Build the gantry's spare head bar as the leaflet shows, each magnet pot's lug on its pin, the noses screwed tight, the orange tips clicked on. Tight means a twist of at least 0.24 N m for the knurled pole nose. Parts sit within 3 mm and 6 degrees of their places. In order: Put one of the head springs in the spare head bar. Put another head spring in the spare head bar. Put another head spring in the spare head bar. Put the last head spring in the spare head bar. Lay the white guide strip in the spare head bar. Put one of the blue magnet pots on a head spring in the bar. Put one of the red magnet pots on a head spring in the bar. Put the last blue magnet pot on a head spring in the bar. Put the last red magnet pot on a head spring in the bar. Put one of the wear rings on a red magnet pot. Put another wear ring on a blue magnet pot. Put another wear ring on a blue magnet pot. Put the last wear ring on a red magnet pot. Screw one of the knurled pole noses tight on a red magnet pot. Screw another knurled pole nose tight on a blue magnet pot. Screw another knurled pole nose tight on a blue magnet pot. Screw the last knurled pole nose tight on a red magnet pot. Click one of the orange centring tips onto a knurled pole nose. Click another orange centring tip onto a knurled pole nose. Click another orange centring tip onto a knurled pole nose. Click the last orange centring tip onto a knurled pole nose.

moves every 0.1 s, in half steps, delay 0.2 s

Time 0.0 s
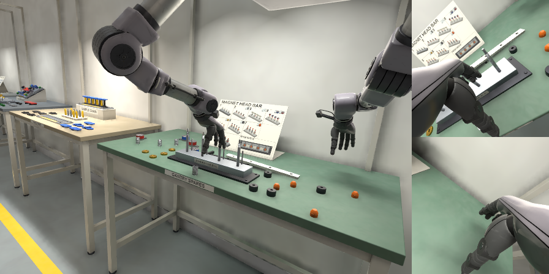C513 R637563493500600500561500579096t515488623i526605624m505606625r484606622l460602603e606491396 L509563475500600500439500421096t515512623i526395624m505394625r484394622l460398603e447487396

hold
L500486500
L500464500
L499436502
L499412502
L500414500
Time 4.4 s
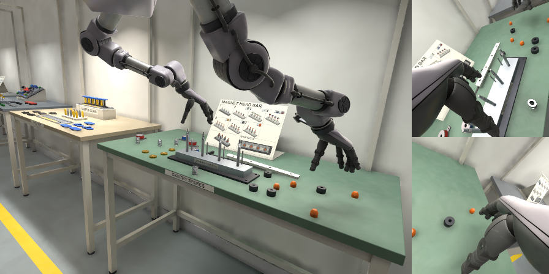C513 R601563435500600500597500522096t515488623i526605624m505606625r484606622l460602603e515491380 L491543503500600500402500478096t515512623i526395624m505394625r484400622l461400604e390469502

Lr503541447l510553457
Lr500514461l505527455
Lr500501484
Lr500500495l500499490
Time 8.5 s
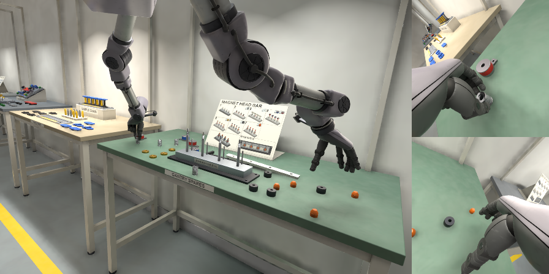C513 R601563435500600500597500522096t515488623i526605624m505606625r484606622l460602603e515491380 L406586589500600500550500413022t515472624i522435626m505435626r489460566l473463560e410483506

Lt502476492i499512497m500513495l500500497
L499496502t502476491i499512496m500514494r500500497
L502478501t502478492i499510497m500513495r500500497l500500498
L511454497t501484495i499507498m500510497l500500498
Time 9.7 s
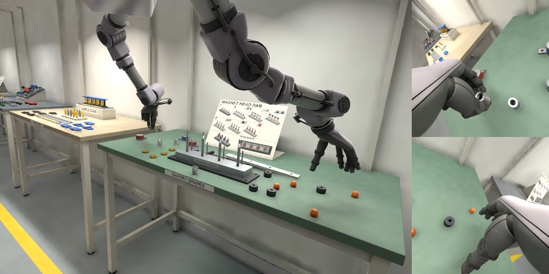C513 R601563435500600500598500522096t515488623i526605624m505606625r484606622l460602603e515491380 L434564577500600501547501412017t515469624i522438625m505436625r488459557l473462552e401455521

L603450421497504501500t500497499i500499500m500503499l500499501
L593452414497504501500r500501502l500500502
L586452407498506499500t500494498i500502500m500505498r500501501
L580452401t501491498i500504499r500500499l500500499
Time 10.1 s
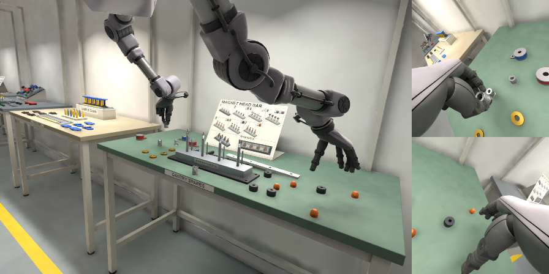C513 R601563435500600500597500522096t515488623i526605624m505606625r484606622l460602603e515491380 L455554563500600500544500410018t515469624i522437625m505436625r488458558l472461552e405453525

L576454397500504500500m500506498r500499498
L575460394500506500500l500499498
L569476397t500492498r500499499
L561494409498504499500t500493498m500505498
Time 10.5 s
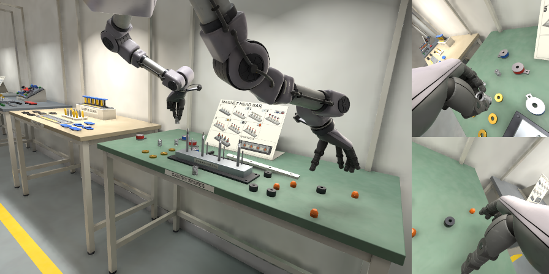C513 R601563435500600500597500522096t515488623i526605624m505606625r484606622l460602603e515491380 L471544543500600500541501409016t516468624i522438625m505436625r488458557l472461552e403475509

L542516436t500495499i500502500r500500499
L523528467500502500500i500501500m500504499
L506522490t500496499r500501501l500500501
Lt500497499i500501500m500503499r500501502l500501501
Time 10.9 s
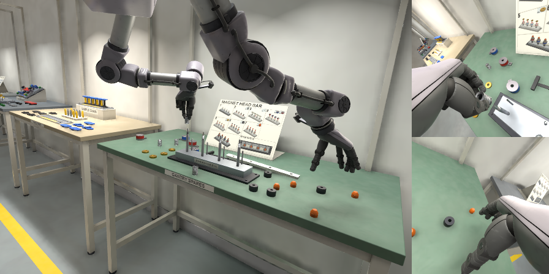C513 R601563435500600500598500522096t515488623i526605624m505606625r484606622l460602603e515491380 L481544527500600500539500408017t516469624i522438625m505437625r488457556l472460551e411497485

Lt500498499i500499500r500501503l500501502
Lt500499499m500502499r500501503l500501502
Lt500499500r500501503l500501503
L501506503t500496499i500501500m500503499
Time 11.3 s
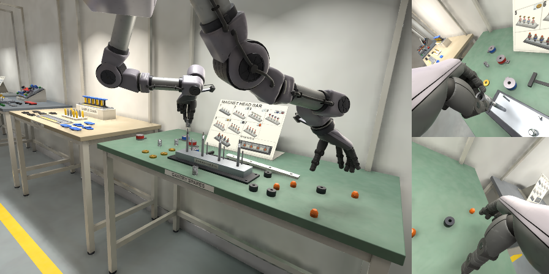C513 R601563435500600500597500522096t515488623i526605624m505606625r484606622l460602603e515491380 L482546527500600500538500408018t515470624i522437625m505437625r488458558l472461553e411498483

L500516504t500491498i500503499m500505498r500499500l500500501
L500530504t500490497i500504499r500499498l500499498
L499544502t500491498r500499497
L500568500t500493498
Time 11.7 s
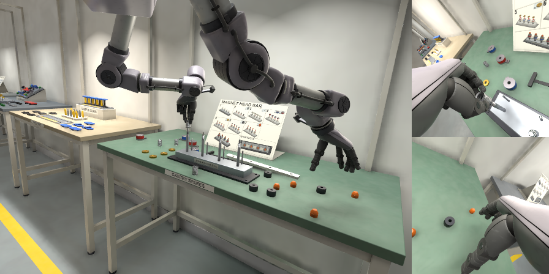C513 R601563435500600500597500522096t515488623i526605624m505606625r484606622l460602603e515491380 L482548527500600500538500408017t515469624i522438625m505437625r488459560l473461555e412498482

L501586498m500506498r500499498l500499498
L501594498i500502500m500505498r500499498
L500590500t500495499i500501500m500504499
L500572500t500498500m500501500r500501500l500501501
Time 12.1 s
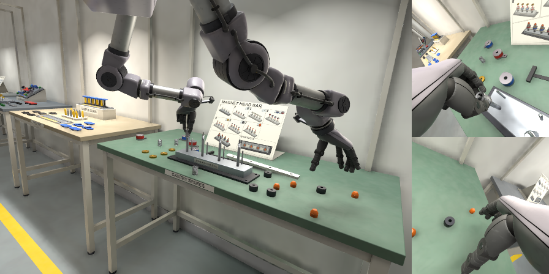C513 R601563435500600500597500522096t515488623i526605624m505606625r484606622l460602603e515491380 L482562527500600500538500408016t515469624i522438625m505437625r488457557l472460552e416502475

L500548500t501500500i500500499m500499500r500501501
L500522500t500501500i500499500
L500508500500500500500i500498500m500499500r500500501
Lt500501500m500499500
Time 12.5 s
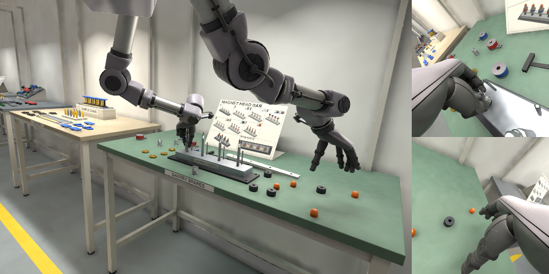C513 R601563435500600500597500522096t515488623i526605624m505606625r484606622l460602603e515491380 L482576527500600500538500408018t515470624i522438625m505436626r488458557l472461553e419504472

Lt500503500i500497500m500497500
Lt500506500i501494500m500494500r500501503l500500502
L500496500i501494501r500501505l500501504
L500478500t500504500r500501505l500501504
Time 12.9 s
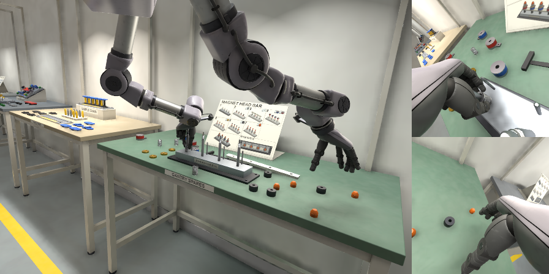C513 R601563435500600500597500522096t515488623i526605624m505606625r484606622l460602603e515491380 L482576527500600500538500408025t515473624i522434625m505432626r488458558l473461553e419504472

L499454502i500498500r500501505l500501504
L499420502i500499500
L498392503
L488388516i500499500r500500501l500500501
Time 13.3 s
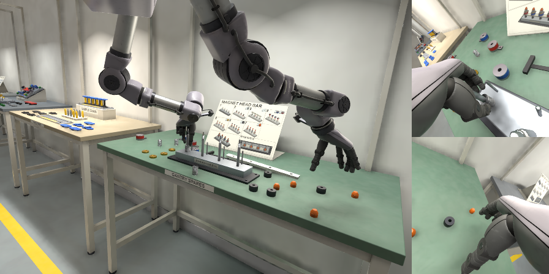C513 R601563435500600500597500522096t515488623i526605624m505606625r484606622l460602603e515491380 L482567527500600500538500408033t515477624i523430625m505429626r489460565l473462558e416503475

L473402535t500502500i500498500m500499500r500500501
L451452564m500498500
L434504588t500502500i500498500
L422540600
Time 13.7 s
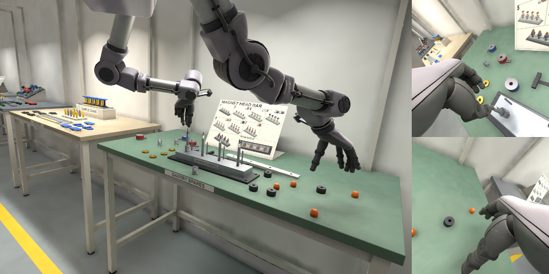C513 R601563435500600500597500522096t515488623i526605624m505606625r484606622l460602603e515491380 L477549534500600500538500408035t515479624i523428625m505428626r489460566l473462559e406490493

L425550597
L428554594
L425554595
L424554596
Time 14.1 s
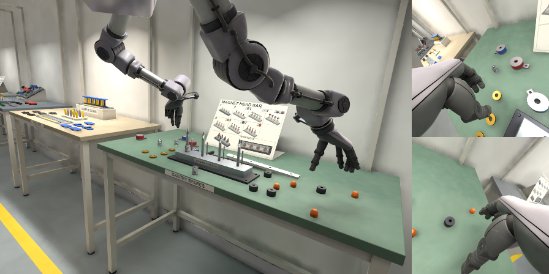C513 R601563435500600500597500522096t515488623i526605624m505606625r484606622l460602603e515491380 L461558554500600499538500408037t515479624i523427625m505427626r489460566l473462559e401471511

L427552596
L431550589
L441546576
L455534554
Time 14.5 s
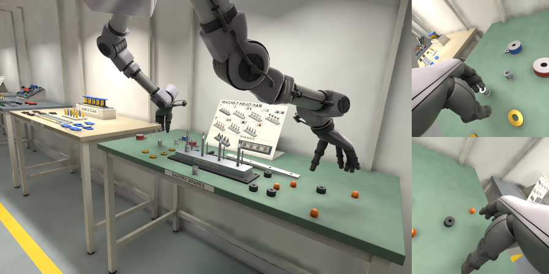C513 R601563435500600500597500522096t515488623i526605624m505606625r484606622l460602603e515491380 L446569574500600499538499408037t515479624i523427625m505427626r489460566l473462559e402470513

L471524536
L485512517
hold
hold
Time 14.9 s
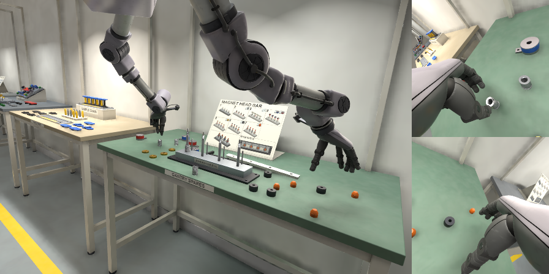C513 R601563435500600500597500522096t515488623i526605624m505606625r484606622l460602603e515491380 L439574582500600499538499408037t515479624i523427625m505427626r489460566l473462559e405475511

hold
L503516499
L503532499t500498500i500502500m500503500
L504546498t500495500i500505500m500506500
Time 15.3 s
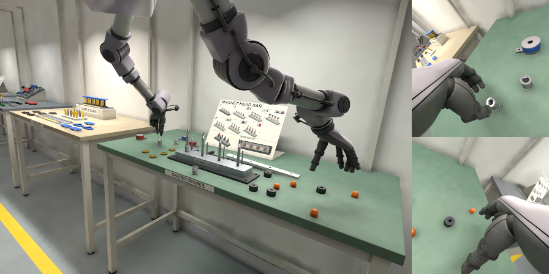C513 R601563435500600500597500522096t515488623i526605624m505606625r484606622l460602603e515491380 L439575582500600500538500408037t515479624i523427625m505427626r489460566l473462559e405476511

L501544498
L500538500t500496500i500505500m500506500
L500526500t500496500i500505500m500505500
Li500505500
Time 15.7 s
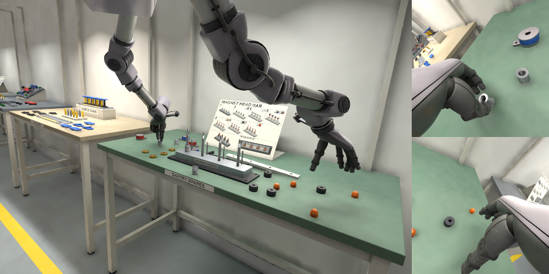C513 R601563435500600500597500522096t515488623i526605624m505606625r484606622l460602603e515491380 L439584582500600499538500408027t515475624i522432625m505433626r489460566l473462559e412485506

Lt500496500
L500500500m500502499
Lt501489497i500505498m500507497r500500498l500500498
L500496500t501485495i499507497m500510496r500500497
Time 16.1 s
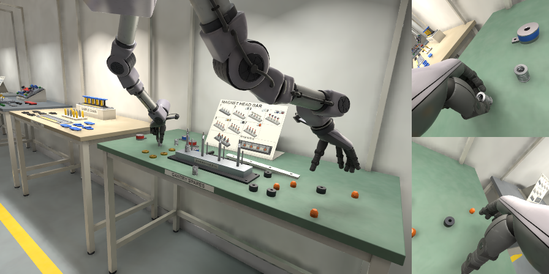C513 R601563435500600500597500522096t515488623i526605624m505606625r484606622l460602603e515491380 L439586582500600500538500408020t515471624i522436625m505436626r489460566l473462559e413487505

L504476498t501488496i500505498m500508497l500500497
L513450494t500490497i500504499m500508497r500500497
L541430476t500492498i500503500r500500497l500500498
L574422457t500490497i500504499l500500498
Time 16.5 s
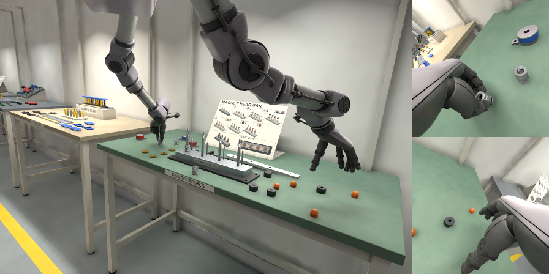C513 R601563435500600500597500522096t515488623i526605624m505606625r484606622l460602603e515491380 L440581581500600500538500408016t516469623i522439624m505437625r489460563l473462556e409482507

L601426440i500504499r500500497l500500498
L609436434t500492498i500503499m500506498l500499498
L612444426t500493498i500502499r500499497l500499498
L608446421t500494499i500501500l500499498
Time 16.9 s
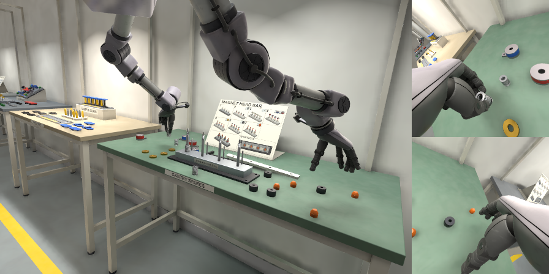C513 R601563435500600500597500522096t515488623i526605624m505606625r484606622l460602603e515491380 L458566571500600501538500408016t516470624i522439624m505438625r489460559l473462554e406476511

L601446412m500505498r500499498l500499498
L595444404t499494499r500499499
L584444395t499495499i500501500r500499499
L575444387t499497499i501500500m500504499r500499501l500500501
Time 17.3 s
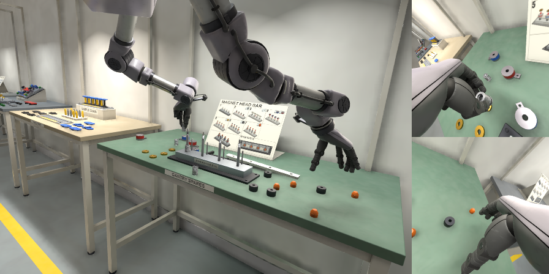C513 R601563435500600500598500522096t515488623i526605624m505606625r484606622l460602603e515491380 L479555553500600500538500408017t515470624i522439625m505438625r488458557l472460551e412486504

L565448380t500498499i500499500m500503499r500500502
L559452379r500501503l500501503
L553466380t500499500r500501503l500501503
L550484390t500496500i500501500m500504499
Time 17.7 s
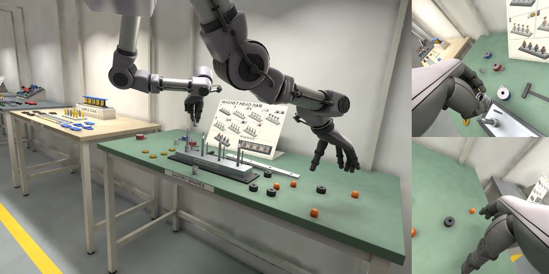C513 R601563435500600500597500522096t515488623i526605624m505606625r484606622l460602603e515491380 L492544530500600500538500408018t515471624i522438625m505437626r488458558l472461553e423503483

L535510421t500493498i500502499m500505498l500500501
L518526459r500499498l500499498
L506522487t500494499i500501500m500505499
Lr500500499
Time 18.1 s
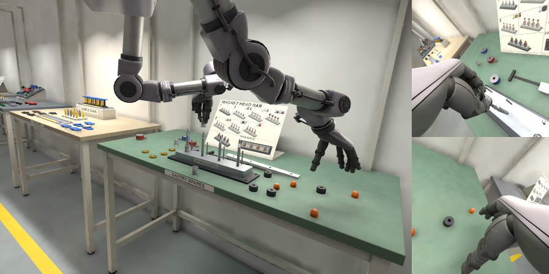C513 R601563435500600500598500522096t515488623i526605624m505606625r484606622l460602603e515491380 L500544513500600500538500408017t515471624i522439624m505438626r488459560l473461555e434510461

Lt500492499i500503500m500506498r500500499
Lt500493499i500502500l500500499
L500502500t500496499i500501500m500504498
L500508500t500497499i500499500r500500501l500501501
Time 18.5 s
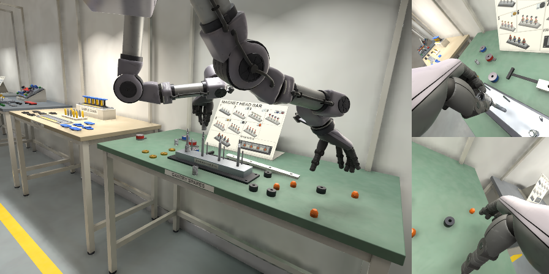C513 R601563435500600500597500522096t515488623i526605624m505606625r484606622l460602603e515491380 L500545513500600500538500408017t515471625i522439625m505438626r488458558l472460553e434510460

L497516501t500498499m500503499r500501503l500501502
L497530501l500501503
L499544502t500498499m500502499r500501503l500501503
L500568500t500498500r500501503
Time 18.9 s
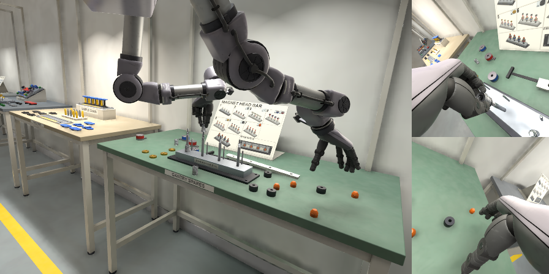C513 R601563435500600500597500522096t515488623i526605624m505606625r484606622l460602603e515491380 L500548513500600500538500408018t515472624i522438625m505438626r488459560l473461554e434510460

L500586500l500500502
L500594500t500499500r500500502
L500588500l500500501
L501570498t500499500m500501500r500500499l500500499
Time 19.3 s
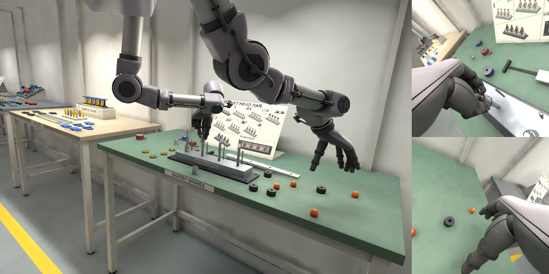C513 R601563435500600500597500522096t515488623i526605624m505606625r484606622l460602603e515491380 L500565513499600500538500408019t515472625i522438625m505438626r489460563l473462557e434510459

L501548498t500501500m500499500r500500499
L500522500i500499500
L500508500t500502500i500498500m500499500
Lm500499500
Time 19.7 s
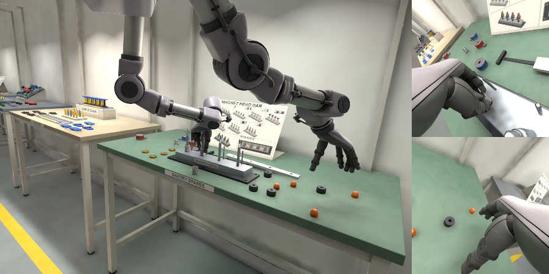C513 R601563435500600500597500522096t515488623i526605624m505606625r484606622l460602603e515491380 L500576513500600500538500408020t515473625i522438625m505436626r489460563l473462556e436510458

Lt500503500i500496500m500497500
Lt500506499i501493500m500492499r500500501l500500501
L500494500t500504499i501493500r500500502l500501502
L500474500t500502500r500500503l500501503
L500448500m500499500
